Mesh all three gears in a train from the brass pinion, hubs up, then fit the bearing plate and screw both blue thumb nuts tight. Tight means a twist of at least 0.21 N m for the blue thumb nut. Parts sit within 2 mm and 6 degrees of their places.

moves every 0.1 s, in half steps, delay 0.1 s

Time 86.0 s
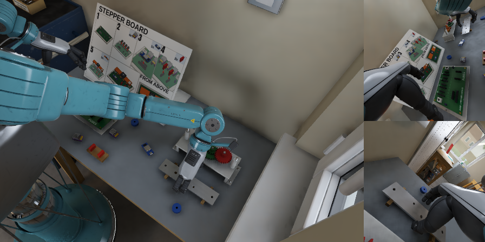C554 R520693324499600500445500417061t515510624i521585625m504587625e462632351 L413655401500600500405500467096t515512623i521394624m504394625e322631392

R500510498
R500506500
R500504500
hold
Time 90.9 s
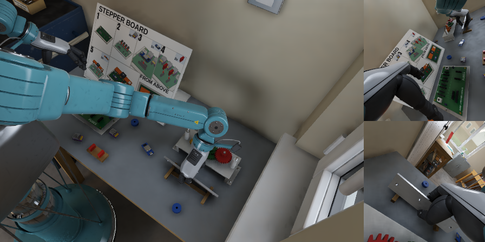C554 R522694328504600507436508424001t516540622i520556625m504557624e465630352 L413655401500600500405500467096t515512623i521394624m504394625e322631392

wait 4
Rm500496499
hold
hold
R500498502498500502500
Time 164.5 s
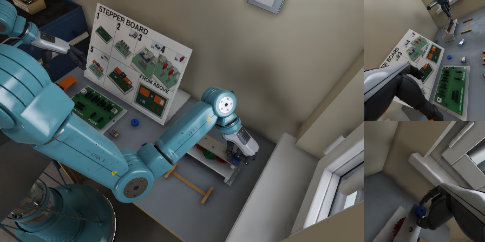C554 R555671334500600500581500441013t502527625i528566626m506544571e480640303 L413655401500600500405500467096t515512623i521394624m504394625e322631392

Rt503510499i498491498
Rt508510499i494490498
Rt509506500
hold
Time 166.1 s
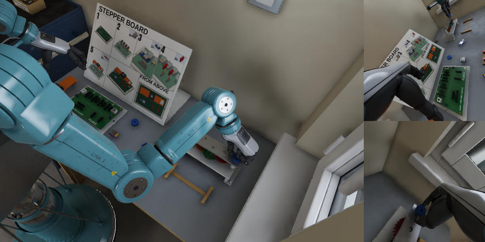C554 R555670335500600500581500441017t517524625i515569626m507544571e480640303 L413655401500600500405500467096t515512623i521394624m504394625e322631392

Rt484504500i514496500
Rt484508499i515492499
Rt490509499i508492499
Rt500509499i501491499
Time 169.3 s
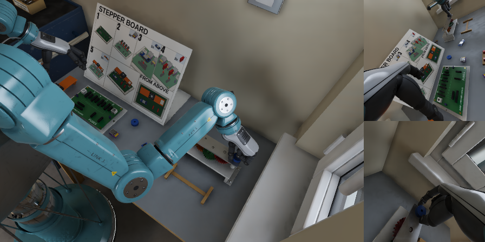C554 R555671334500600500581500441009t506530624i523563626m506544571e480640303 L413655401500600500405500467096t515512623i521394624m504394625e322631392

Rt511509498i494492498
hold
Rt505500500i498501500
Rt503497500i499504500
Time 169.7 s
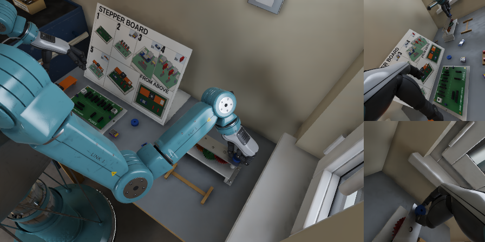C554 R555671334500600500581500441012t514528625i515565626m507544571e480640303 L413655401500600500405500467096t515512623i521394624m504394625e322631392

Rt503496500i500505500
Rt498497499i503503499
Rt490501499i510500499
Rt484505500i515495500
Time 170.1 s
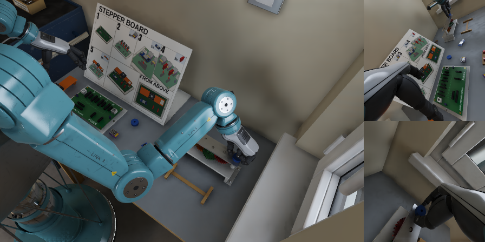C554 R555671335500600500581500441018t514524624i517569625m507544571e480640303 L413655401500600500405500467096t515512623i521394624m504394625e322631392

Rt485508500i514493500
Rt493509500i507492500
Rt501510499i499491499
Rt507510499i495490498
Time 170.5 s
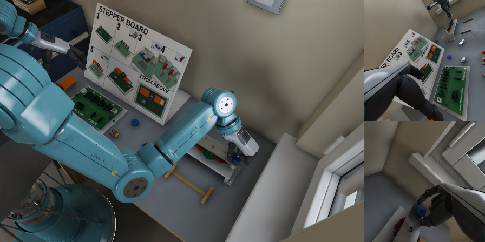C554 R555671334500600500581500441006t499532624i532561625m506544571e480640303 L413655401500600500405500467096t515512623i521394624m504394625e322631392

Rt508507500i494492498
Rt508505500
Rt509505500i495494498
Rt509505499i494494498
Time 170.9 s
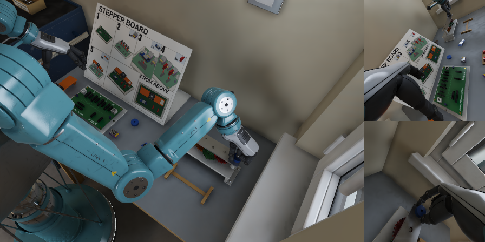C554 R555671334500600500581500441004t501533624i529560626m506544571e480640303 L413655401500600500405500467096t515512623i521394624m504394625e322631392

Rt510505498i493494497
Rt511506498i492494497
Rt512506498i493493497
Rt511508498i494492498
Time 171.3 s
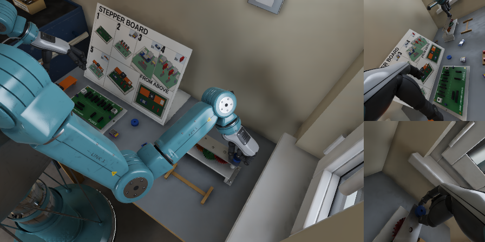C554 R555671334500600500581500441009t507530624i523563626m506544571e480640303 L413655401500600500405500467096t515512623i521394624m504394625e322631392

Rt509509497i496491498
Rt505500499i497500500
Rt503498500i498503500
Rt502496500i499505500
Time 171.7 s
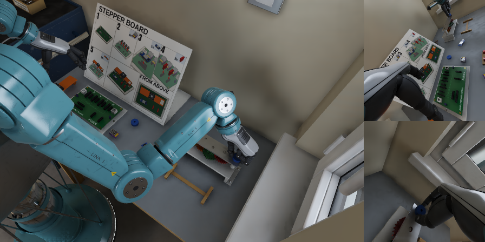C554 R555671334500600500581500441013t515527624i515565626m506544571e480640303 L413655401500600500405500467096t515512623i521394624m504394625e322631392

Rt499497500i501504500
Rt492499500i507501500
Rt485503500i513497500
Rt484507500i515493500
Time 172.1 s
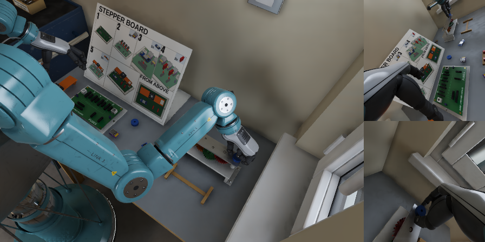C554 R555671334500600500581500441017t511524624i519569626m506544571e480640303 L413655401500600500405500467096t515512623i521394624m504394625e322631392

Rt489509499i510492499
Rt498509500i502492499
Rt505510499i496490498
Rt508510499i494490498
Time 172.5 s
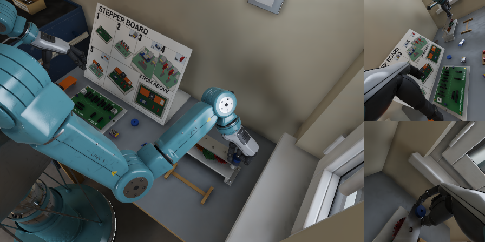C554 R555671334500600500581500441005t498532624i531561626m506544571e480640303 L413655401500600500405500467096t515512623i521394624m504394625e322631392

Rt508505499i495493498
Rt508504500i495494498
Rt509504499i495495497
Rt510504499i494495497
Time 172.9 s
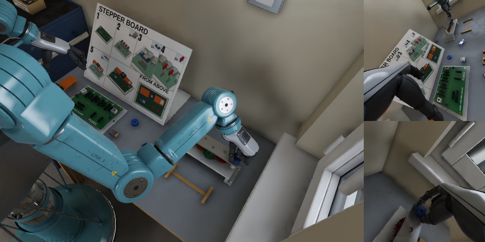C554 R555671334500600500581500441003t502533624i528560626m506544571e480640303 L413655401500600500405500467096t515512623i521394624m504394625e322631392

Rt511505498i493495497
Rt512506498i493494498
Rt511507498i493493498
Rt510509498
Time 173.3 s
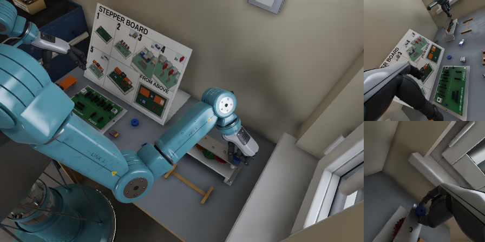C554 R555671334500600500581500441009t508529624i521563626m506544571e480640303 L413655401500600500405500467096t515512623i521394624m504394625e322631392

Rt509510498
Rt504499500i498502500
Rt503496499i498505500
Ri499505500
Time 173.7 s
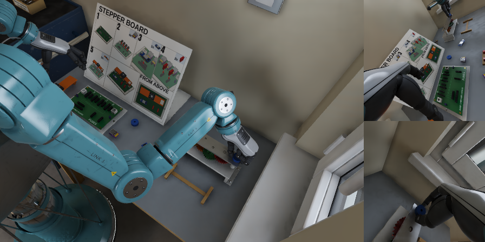C554 R555671334500600500581500441013t515526625i515566626m506544571e480640303 L413655401500600500405500467096t515512623i521394624m504394625e322631392

Rt495498500i504503500
Rt488501500i511499500
Rt483506500i515494500
Rt486508500i513492500
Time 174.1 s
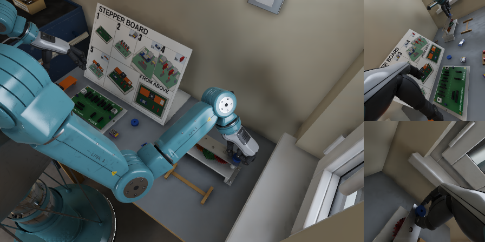C554 R555671334500600500581500441017t508524624i522568626m506544571e480640303 L413655401500600500405500467096t515512623i521394624m504394625e322631392

Rt495509500i506492499
Rt503510499i498491498
Rt508511499i494490498
Rt509506500
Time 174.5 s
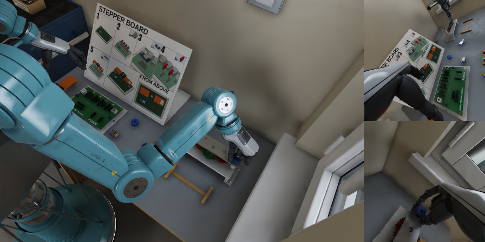C554 R555671334500600500581500441002t500534624i530559625m506544571e480640303 L413655401500600500405500467096t515512623i521394624m504394625e322631392

Ri495494499
Rt508505499i495494498
Rt509505498i494495497
Rt511505498i494495497
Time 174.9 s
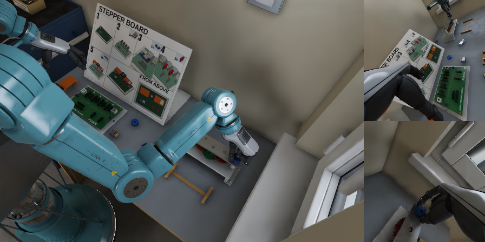C554 R555671334500600500581500441004t502533624i527560626m506544571e480640303 L413655401500600500405500467096t515512623i521394624m504394625e322631392

Rt512506498i493494497
Rt512507498i493494498
Rt512509498i494493498
Ri496492498
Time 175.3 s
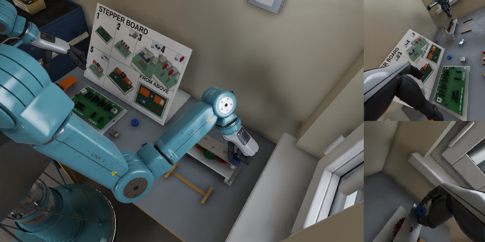C554 R555671334500600500581500441011t510527624i519564626m506544571e480640303 L413655401500600500405500467096t515512623i521394624m504394625e322631392

Rt505501500i497501500
Rt504498499i499503500
Rt503497499i499505500
Rt499498499i502504499
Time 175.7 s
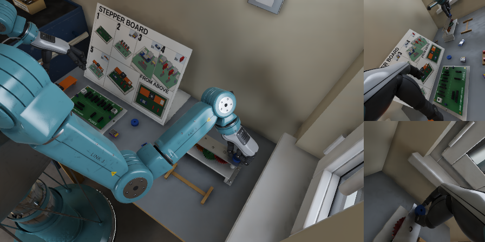C554 R555671334500600500581500441015t515525624i515567626m507544571e480640303 L413655401500600500405500467096t515512623i521394624m504394625e322631392

Rt491500500i508501500
Rt484504500i514496500
Rt484508500i515492500
Rt491509500i509492500
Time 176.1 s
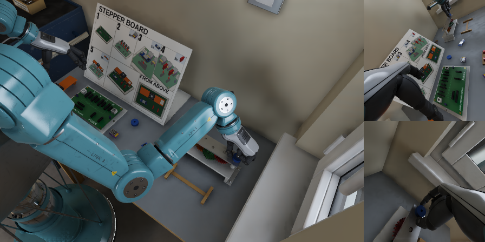C554 R555671334500600500581500441015t504526624i526567626m506544571e480640303 L413655401500600500405500467096t515512623i521394624m504394625e322631392

Rt500509500i501491499
Rt507510499i495490498
Rt508509499i494490497
Rt508506500i494493498
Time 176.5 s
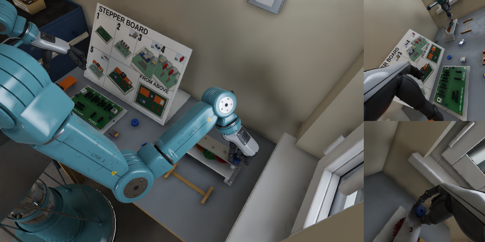C554 R555671334500600500581500441003t500534624i531559626m506544571e480640303 L413655401500600500405500467096t515512623i521394624m504394625e322631392

Rt508505500i494494498
Rt510504499
Rt511504498i494494497
Rt512505498i493494497
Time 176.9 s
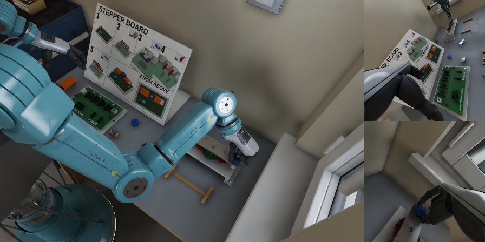C554 R555671334500600500581500441004t502533624i527561626m506544571e480640303 L413655401500600500405500467096t515512623i521394624m504394625e322631392

Rt512506498i492493497
Rt511507498i493492497
Rt510509498
Rt508510498i498491498
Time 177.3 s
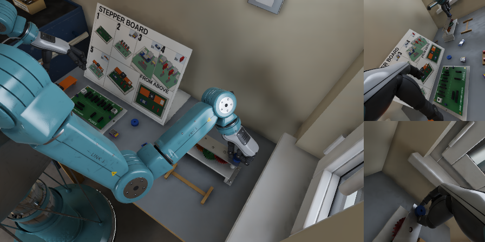C554 R555671334500600500581500441011t512528624i517565626m506544571e480640303 L413655401500600500405500467096t515512623i521394624m504394625e322631392

Rt504499500i499502500
Rt503496500i499505500
Rt500496500
Rt494498500i505502500
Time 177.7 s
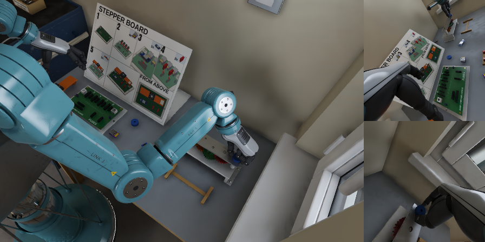C554 R555671335500600500581500441016t516525625i515568626m507544571e480640303 L413655401500600500405500467096t515512623i521394624m504394625e322631392

Rt486502500i512498500
Rt484507500i516494500
Rt488509500i512492500
Rt496509499i504492499
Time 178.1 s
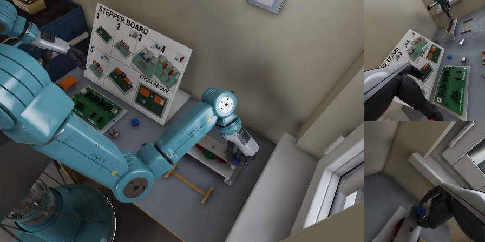C554 R555671334500600500581500441012t501528625i529566626m506544571e480640303 L413655401500600500405500467096t515512623i521394624m504394625e322631392

Rt504510499i497490498
Rt508510499i494490498
Rt508505500i495493499
Ri495494498
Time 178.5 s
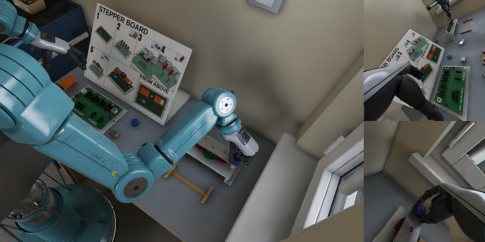C554 R555671334500600500581500441001t501535624i530559625m506544571e480640303 L413655401500600500405500467096t515512623i521394624m504394625e322631392

Rt508504500i495494498
Rt509504499i495494498
Rt509505498i494494497
Rt510505498i494494497
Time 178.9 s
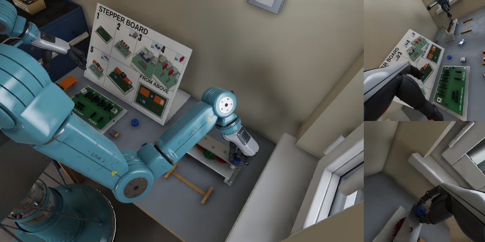C554 R555671334500600500581500441005t503532625i527561626m506544571e480640303 L413655401500600500405500467096t515512623i521394624m504394625e322631392

Rt510506498i494494497
Rt509507498
Rt508508498i496493498
Rt502499500i498502500
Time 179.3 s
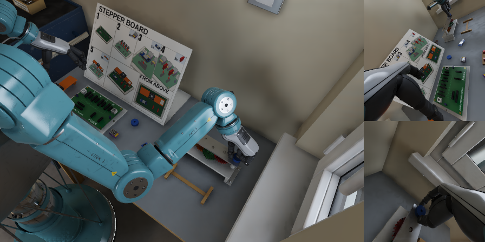C554 R555671334500600500581500441010t509528624i520564626m506544571e480640303 L413655401500600500405500467096t515512623i521394624m504394625e322631392

Rt501497500i500504500
Rt500496500i501505500
R500500500t497498500i504503500
Rt493501500i508499500
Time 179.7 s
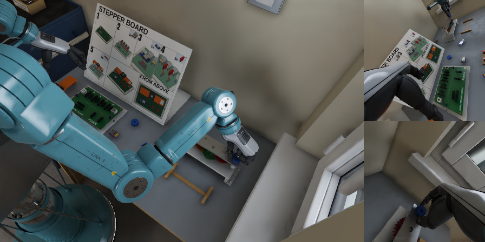C554 R555671334500600500581500441016t510525624i520568626m506544571e480640303 L413655401500600500405500467096t515512623i521394624m504394625e322631392

Rt489505500i511495500
Rt490507500i510493500
Rt495508499i504493499
Rt503509500i498492499
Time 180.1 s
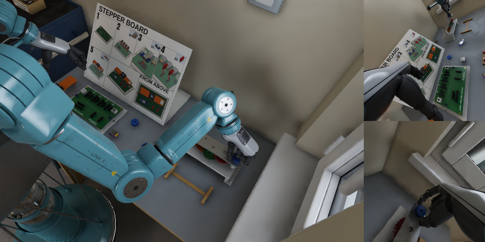C554 R555671334500600500581500441009t498529625i532563626m506544571e480640303 L413655401500600500405500467096t515512623i521394624m504394625e322631392

Rt508510499i494490498
Rt509506500i494492498
hold
Ri496494498
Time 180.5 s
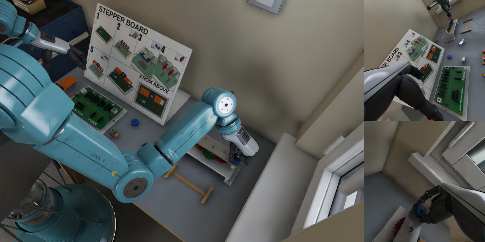C554 R555671334500600500581500441001t501535624i530559626m506544571e480640303 L413655401500600500405500467096t515512623i521394624m504394625e322631392

hold
hold
Rt507505499i496493498
hold
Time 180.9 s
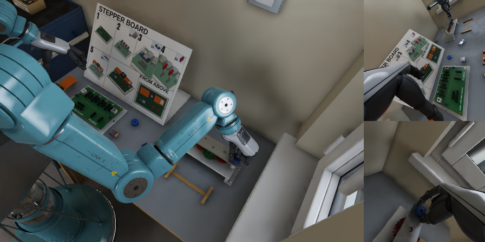C554 R555671334500600500581500441003t502534625i529560626m506544571e480640303 L413655401500600500405500467096t515512623i521394624m504394625e322631392

Ri496493498
hold
Rt505508499i497492497
Rt502505499i499495498
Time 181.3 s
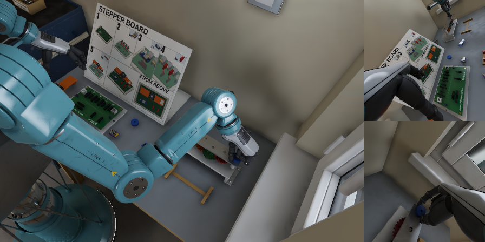C554 R555671334500600500581500441005t503532624i527561626m506544571e480640303 L413655401500600500405500467096t515512623i521394624m504394625e322631392

Rt498500500i502501499
Rt496497500i503503500
Rt499495500i501504500
Rt505494500i495506500
Rt511494500i490506500
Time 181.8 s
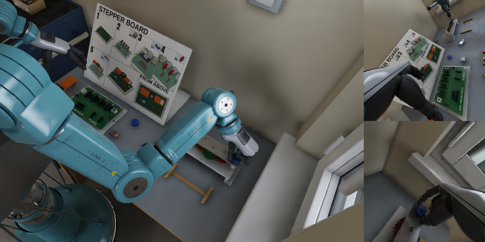C554 R555671334500600500581500441010t501529624i529564626m506544571e480640303 L413655401500600500405500467096t515512623i521394624m504394625e322631392

Rt513495500i488504500
Rt499501500i501499500
Rt502500500i498501500m500500502
Rt504499500i497501500m500500503
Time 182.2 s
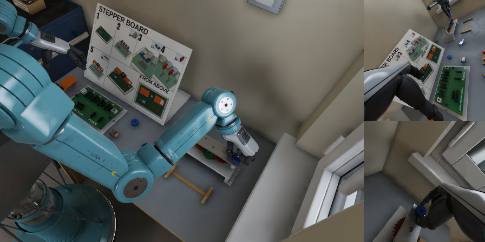C554 R555671334500600500581500441016t510525624i521568626m506544571e480640303 L413655401500600500405500467096t515512623i521394624m504394625e322631392

Rt506501500i494502500
Rt503507500i496496500
Rt501506500i498495500
Rt501500500i499494500
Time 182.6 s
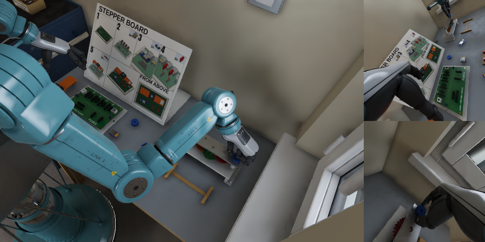C554 R555671334500600500581500441014t515527625i515568626m507543574e480640303 L413655401500600500405500467096t515512623i521394624m504394625e322631392

Ri500493499
Rt501506499i501495499
Rt500511498i501493498m500500498
Rt501515496i502490497m500500497
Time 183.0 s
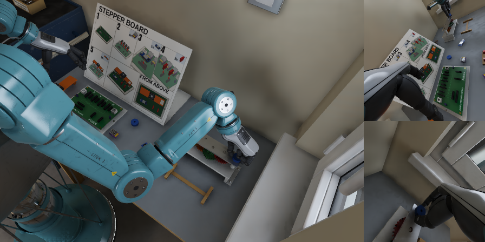C554 R555671334500600500581500441013t515526625i515564626m507543574e480640303 L413655401500600500405500467096t515512623i521394624m504394625e322631392

Rm500500497
Rm500500497
Rt501512497i501489497m500500497
Rm500500497
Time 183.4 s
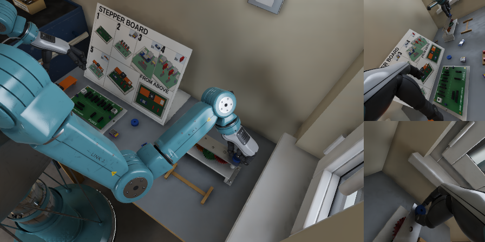C554 R555671334500600500581500441011t515528624i515564626m507544570e480640303 L413655401500600500405500467096t515512623i521394624m504394625e322631392

hold
Rm500500497
hold
Rm500500497
hold
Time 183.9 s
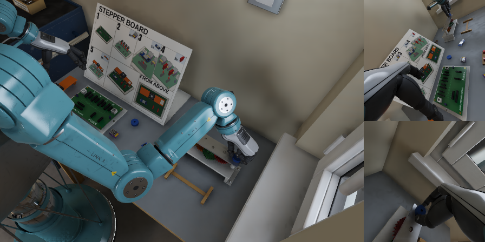C554 R555671334500600500581500441011t515528624i515564626m507544565e480640303 L413655401500600500405500467096t515512623i521394624m504394625e322631392

Rm500501497
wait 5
Rt501509498i502491498m500500501
Rt500499500i500501500m500500502
Rt499495500i500505500m500500503
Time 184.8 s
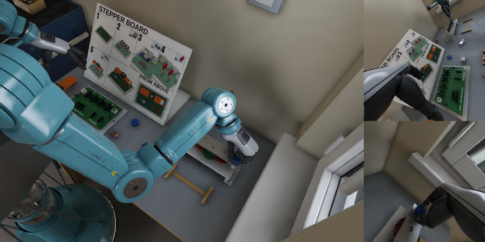C554 R555671334500600500581500441013t515527625i515565626m507545564e480640303 L413655401500600500405500467096t515512623i521394624m504394625e322631392

Rt495496500i504504500
Rt489500500i510500500m500500502
Rt485505500i514495500m500500502
Rt487508500i513493500
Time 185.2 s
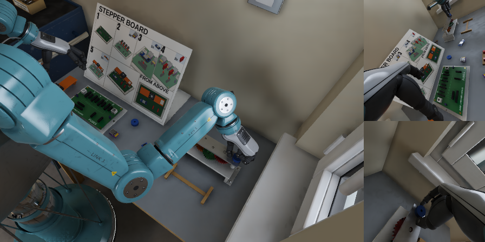C554 R555671334500600500581500441016t504525625i525566626m507545567e480640303 L413655401500600500405500467096t515512623i521394624m504394625e322631392

Rt495509500i506492500m500500502
Rt504511499i498490498
Rt509512499i493488497
Rt510507499
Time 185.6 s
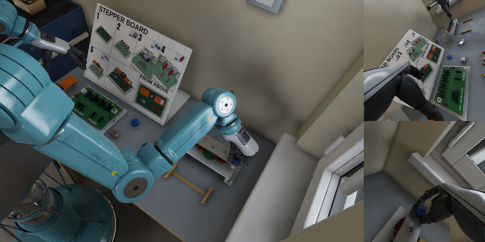C554 R555671334500600500581500441002t501535625i530559626m507545568e480640303 L413655401500600500405500467096t515512623i521394624m504394625e322631392

Ri494491497m500500501
Rt510506499i494492497
Rt511506499i494492497
Rt511507498i493492496
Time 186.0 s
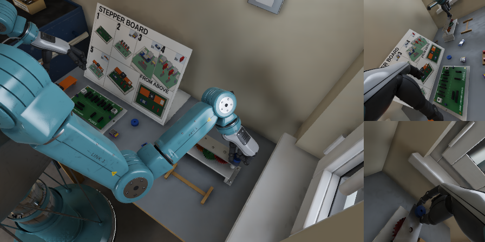C554 R555671334500600500581500441006t503532625i526561626m507545569e480640303 L413655401500600500405500467096t515512623i521394624m504394625e322631392

Rt512508498i494491496
Rt512510497i494490496
Rt511511497i495490497
Rt510512497i496489497
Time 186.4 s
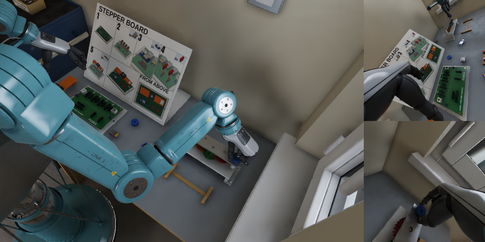C554 R555671334500600500581500441012t511528625i519564626m507545569e480640303 L413655401500600500405500467096t515512623i521394624m504394625e322631392

Rt504500500i496501500
Rt503498499i498503499
Rt501496499i499504499
Rt499497500i502503500
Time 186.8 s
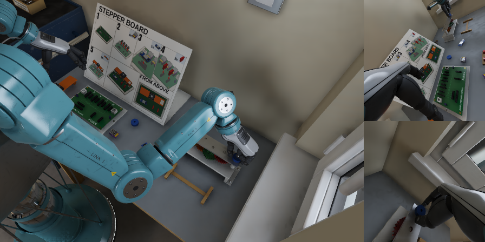C554 R555671334500600500581500441016t514525624i515567625m507545569e480640303 L413655401500600500405500467096t515512623i521394624m504394625e322631392

Rt492500500i508501500
Rt486504500i513496500
Rt486508500i514493500
Rt491508500i508492500
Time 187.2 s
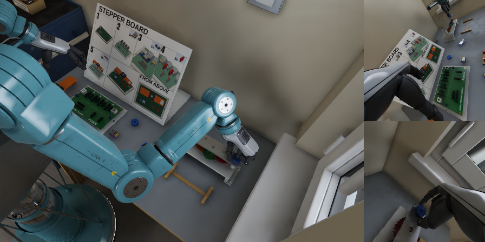C554 R555671334500600500581500441013t501527625i528565626m507545569e480640303 L413655401500600500405500467096t515512623i521394624m504394625e322631392

Rt500510500i500491499
Rt508512499i495489497
Rt510512499i493488497
Rt510507499i494491497
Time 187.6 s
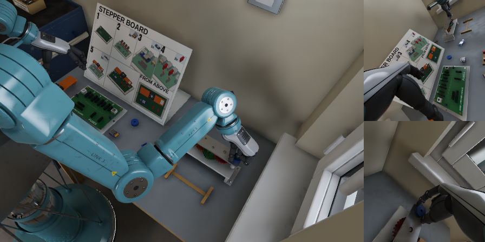C554 R555671334500600500581500441003t501534625i529559626m507545569e480640303 L413655401500600500405500467096t515512623i521394624m504394625e322631392

Rt510506499
Rt511506499i494491497
Rt512507498i494491496
Rt512508498i493491496
